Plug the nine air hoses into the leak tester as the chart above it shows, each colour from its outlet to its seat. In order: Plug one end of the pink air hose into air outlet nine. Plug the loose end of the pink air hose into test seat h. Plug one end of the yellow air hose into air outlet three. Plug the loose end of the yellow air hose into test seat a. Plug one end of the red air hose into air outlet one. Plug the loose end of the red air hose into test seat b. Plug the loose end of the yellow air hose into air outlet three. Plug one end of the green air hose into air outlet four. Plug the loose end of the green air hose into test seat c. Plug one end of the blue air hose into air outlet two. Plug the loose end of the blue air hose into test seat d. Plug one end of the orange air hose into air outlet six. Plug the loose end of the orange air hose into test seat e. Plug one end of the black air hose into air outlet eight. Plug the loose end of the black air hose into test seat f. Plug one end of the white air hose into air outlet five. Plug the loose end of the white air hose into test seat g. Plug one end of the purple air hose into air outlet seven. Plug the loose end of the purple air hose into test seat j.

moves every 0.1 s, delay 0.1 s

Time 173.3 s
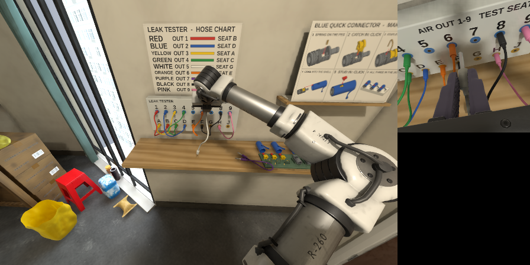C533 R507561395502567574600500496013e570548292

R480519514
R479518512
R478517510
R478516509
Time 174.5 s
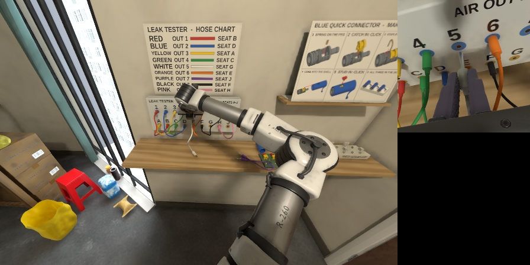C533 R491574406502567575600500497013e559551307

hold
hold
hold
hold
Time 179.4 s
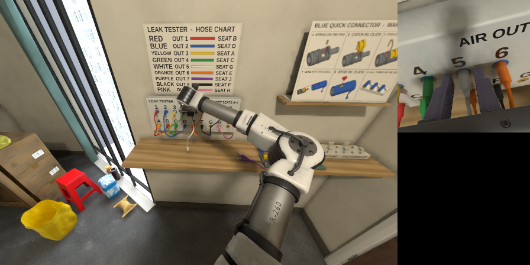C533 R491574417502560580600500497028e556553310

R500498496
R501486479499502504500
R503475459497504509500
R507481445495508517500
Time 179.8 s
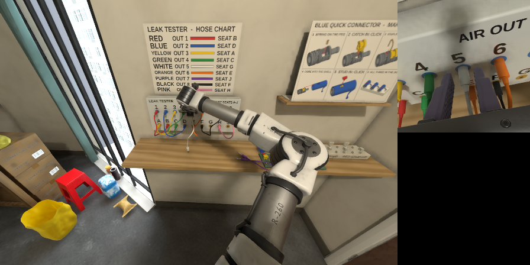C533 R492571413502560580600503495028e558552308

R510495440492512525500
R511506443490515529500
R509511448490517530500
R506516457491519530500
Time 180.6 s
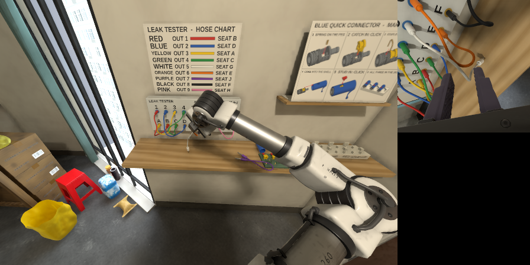C533 R498576373484571568558563448028e579566288

R500531488491523527500
R498532491492522527500
R498532493492523526532
R497532497492523526500
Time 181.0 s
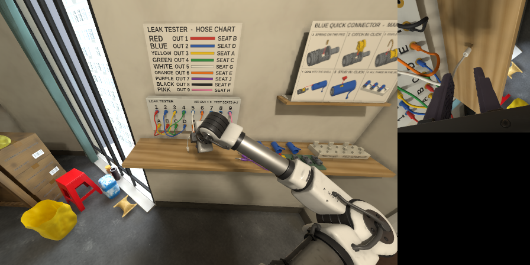C533 R498589368477572566508569428028e582581284

R496531502492523525500
R496525507494518519500
R496518509496513513500
R496514510497511511500e486540511
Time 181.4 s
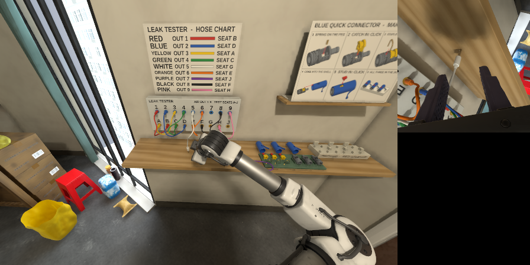C533 R497601368474571566465557425042e581596283

R497513511497510511500e471567517
R496516515496511512500e453582521
R494519522496514514500e438582521
R493521525496515515500e431571518
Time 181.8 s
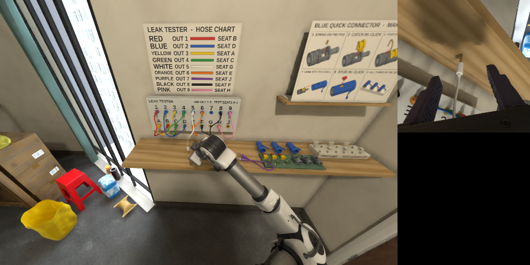C533 R495608373472569567441543431060e569621290

R494519522496514512500e440551512
R496515516497511509500e455532506
R499508509499506505500e476516502
Re492506500
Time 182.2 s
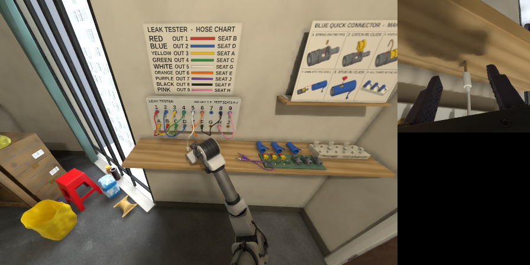C533 R492617382472568568422525442060e544645295

hold
hold
R494503508500501501474e492503503
R488506516501502503500e485505506
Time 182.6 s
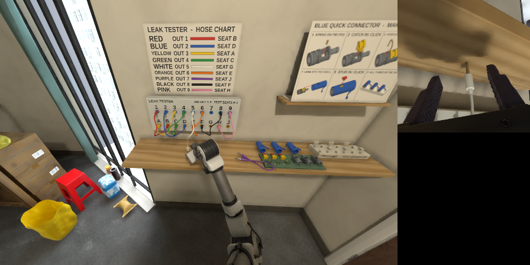C533 R492617383472568568421524444060e542646295

R487505518e485503507
R489501517501501501500e488500509
R490499515e490497510
R490499514500500501465e492497510
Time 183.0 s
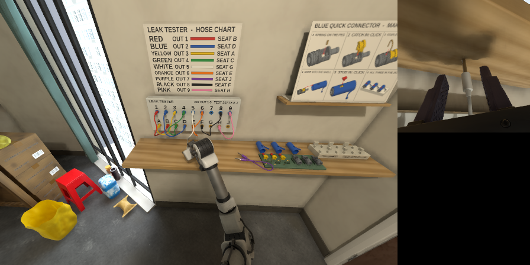C533 R488619389472567569419522445043e536647298

R494498509
hold
hold
R503500497502500499500
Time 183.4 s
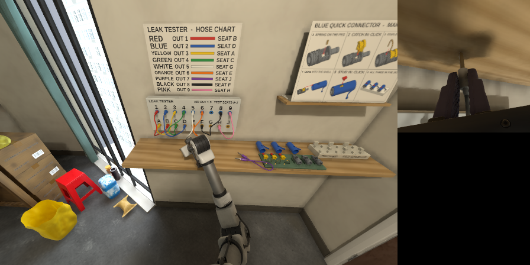C533 R484618394471566569419522445013e534646301

R515497487511497496500
R528492476520495492500
R534487477525494490500
R532485485526493489500
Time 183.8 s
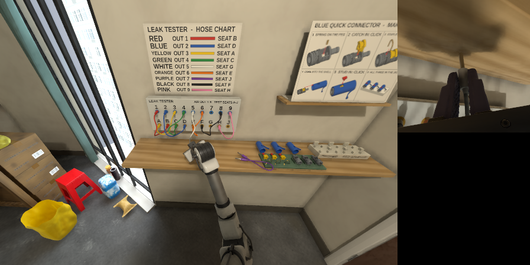C533 R491617389472556578423535447013e535653291

R529485495526493489500
R527484503527493489500
R524484508527493489500
R521483512527493489500e498507482
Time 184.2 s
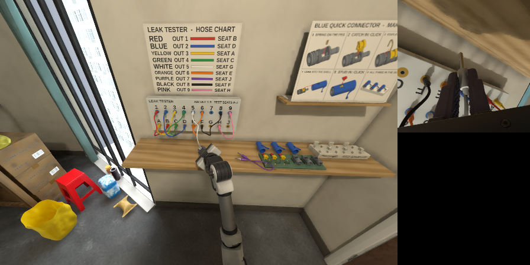C533 R504610386469526591436566460013e531663274

R517482517527492490500
R514480521527493490500
R512479526525494490500
R511479529521495491500
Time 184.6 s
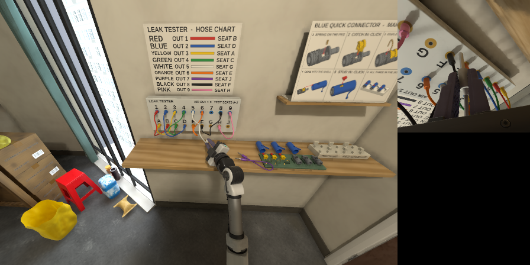C533 R512602393461494592451586485013e533664270

R509485528513497495500
R506492524506499498500
R502497514
R500499505
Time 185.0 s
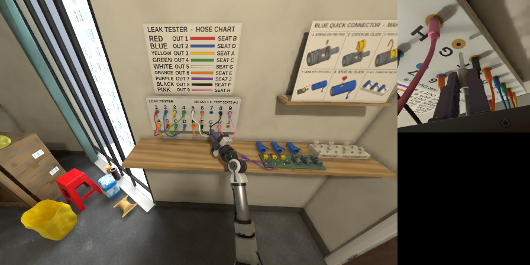C533 R516596405455478587459591502013e542657277

hold
hold
R499500499500499500500
R501501500500498500500
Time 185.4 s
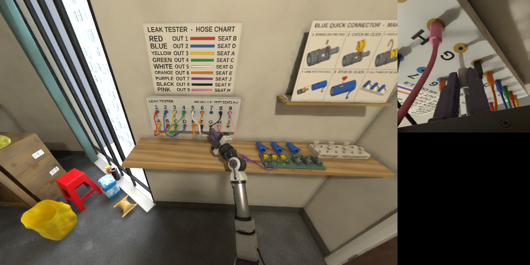C533 R516595406455478587459591502013e542656278

R503503501501496500500
R503502502e506496500
R502501503
R500500503
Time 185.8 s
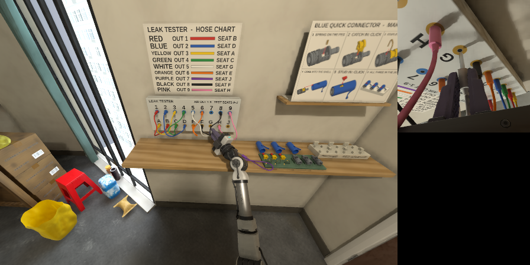C533 R517596406452477585459591501013e544655279

R500500503
R500500503
R500500503
R500500503
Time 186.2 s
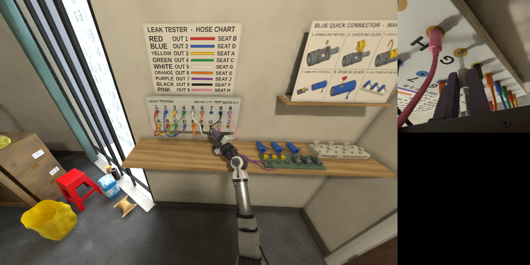C533 R517596408452477585459591501013e544654280

R500500503
R500500504
R500501504
R501501503
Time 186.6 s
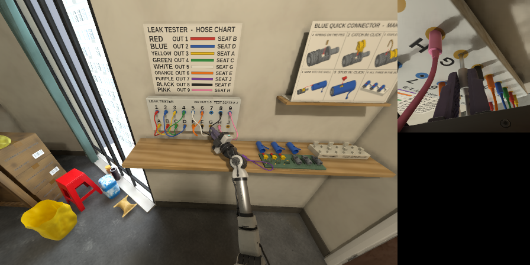C533 R516596409452477585459591501013e545654281

R501501502
hold
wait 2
R501501502
R501501505
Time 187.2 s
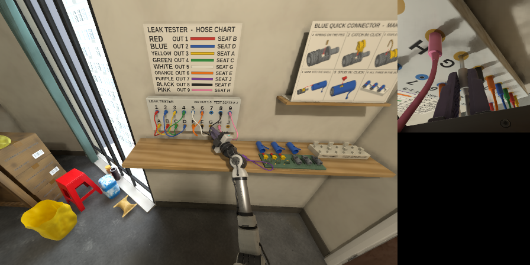C533 R516596410452477584459591502013e545653281

R501501506
R501501506
R501501507
R501501508
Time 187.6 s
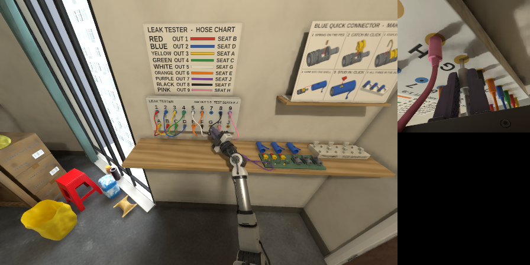C533 R516596412451477584459591502013e545653283

R501501508
R501501508
R501501510
R501501511
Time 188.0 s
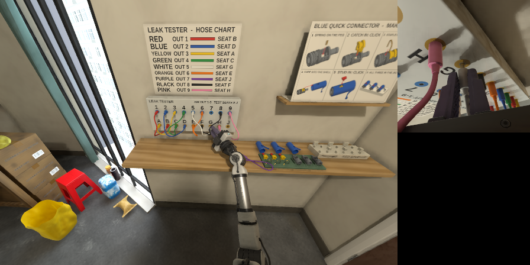C533 R516596413451477584459591501013e545652284

R501501511
R501501510
hold
hold
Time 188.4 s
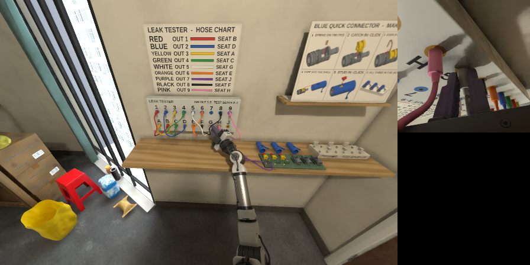C533 R517596416451477584459591501013e545651286

hold
R501501507
R501501507499501500515
R500500503499501500505
R500499500499501501514
R499499499
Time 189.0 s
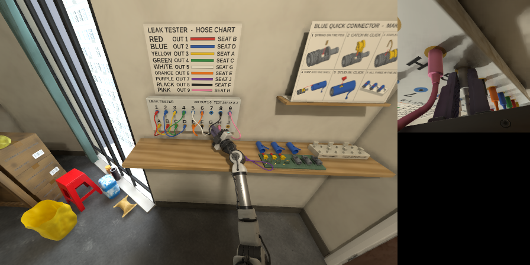C533 R517596416451477584460591501013e546650286

hold
hold
hold
R500500500
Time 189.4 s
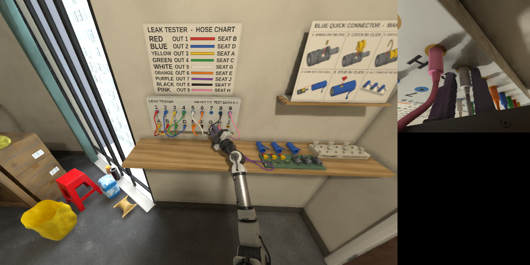C533 R516596415452477585459591501027e546650285

R501501498500501499500
R503505487499505496500
R505508474497509494500
R505509466496511492500
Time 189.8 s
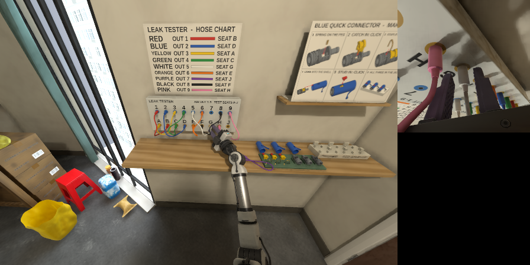C533 R517597413454479586461592501027e546652283

R504510463495511491500
R504511460492510489500
R505510456490509487500
R507510454485506481500e500505483
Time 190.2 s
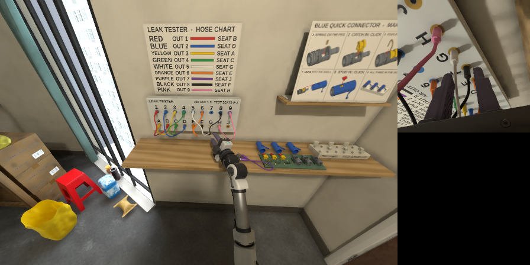C533 R519601397467492594475597499027e538661270

R510510455480503475500e524491490
R516507460481498472500
R519505468484492470500
R521503477488485470500
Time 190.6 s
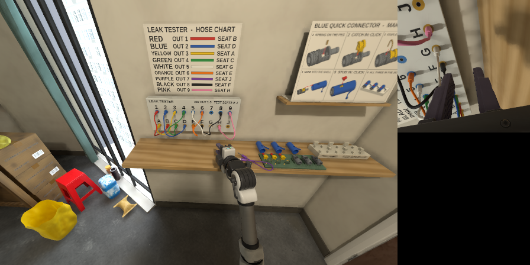C533 R524605378475524594508597477027e544659265

R522501483491481470500
R523500488494479471500
R523499492496477473500
R524499494496476474500
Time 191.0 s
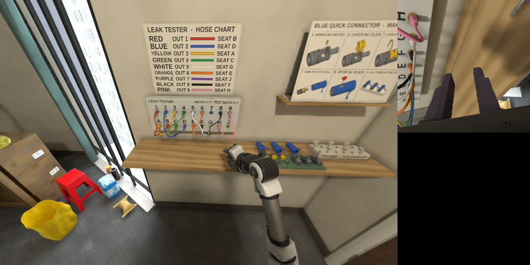C533 R534605370470549582555579473027e564645263

R524499495497476474500
R524499497498476474500
R525500500498475475500
R525503504499474477500
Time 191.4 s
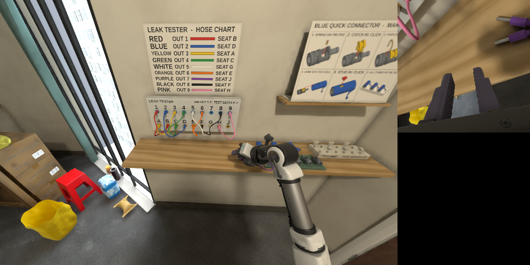C533 R545605368465565568587549497027e576629263

R525505508499473478500
R524507514500471480500
R524509519500470482500
R525512523500469485500
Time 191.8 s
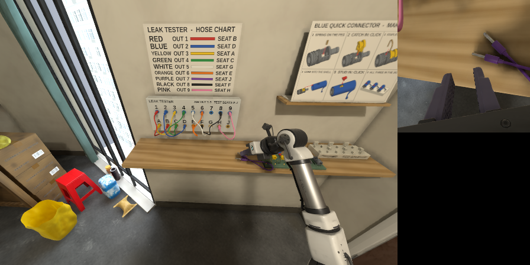C533 R555607372464577552592519535027e581616269

R524514525501469487500
R519512521501475490500
R513508515501483493500
R507504508501491496500
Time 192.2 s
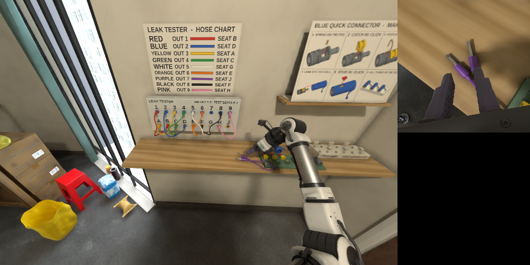C533 R565612381460584536570503571027e581605281

hold
hold
hold
R488506500500487500493
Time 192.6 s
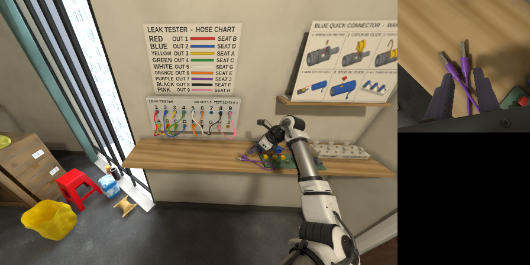C533 R567613383460585533564500577027e580603283

R476513499500473500500
R472518499500470500500
R476519499500474500504e494495514
R485518500500484500500
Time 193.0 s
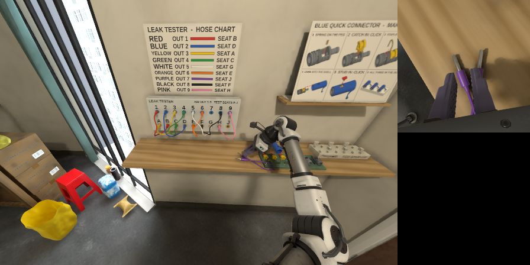C533 R559618383452585519537500593020e577603289

R496515500
R500513500
R502510499
R505506498
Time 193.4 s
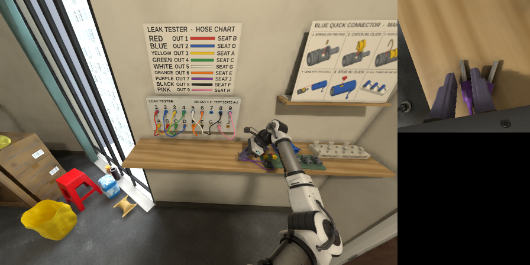C533 R555624383449585512524500597020e576603290

R508502498
R509500498
R508500498500500500480
R505500498
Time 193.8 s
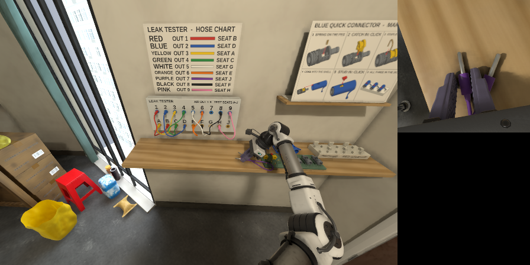C533 R558626382449585512524500597020e577604289

hold
hold
hold
hold
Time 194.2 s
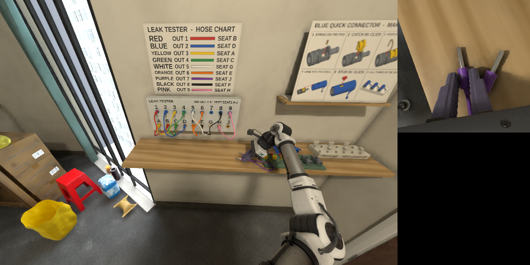C533 R559626382449585512524500597013e577604289

R500497500
R502484500500501500500
R505469500500502501500
R506461500500504502500e506471501
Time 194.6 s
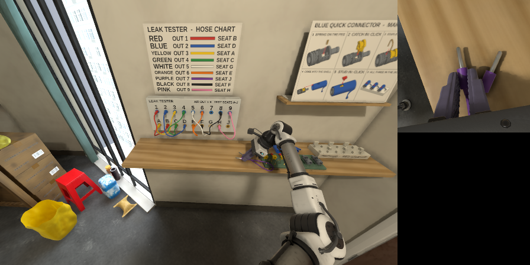C533 R560624382449585513525500597012e577602289

R505460502500506502500e506469498
R505458505501510502500
R505456508502515502500
R504453511502521502500
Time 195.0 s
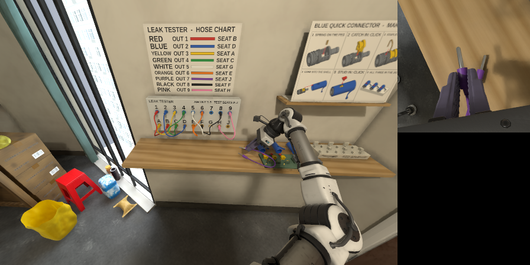C533 R562606383449584518534500594012e579591289

R502452514501525502500
R501451514501528502500
R500450512502529502500
R497450509502530501500
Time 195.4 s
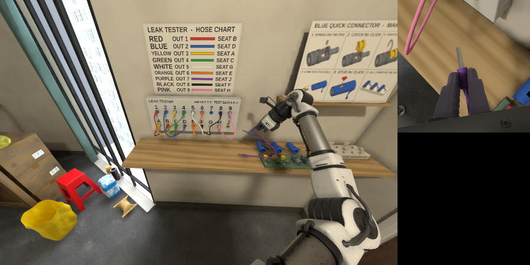C533 R563585388457582537565500576012e581580287

R493450507501532501500
R488450504500532501500
R483454500500532500500
R472466499500528500500e491469502
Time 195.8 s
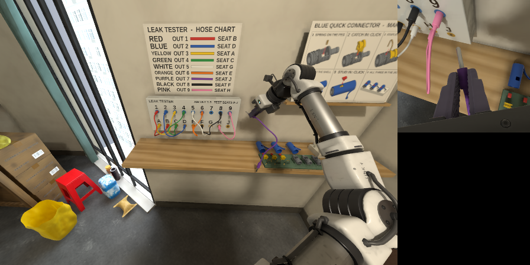C533 R560563391477581554593501538012e580566285

R463479498500523500500e489480510
R457493499499516500500e489487513
R456504501499510500500
R460513504499506500500
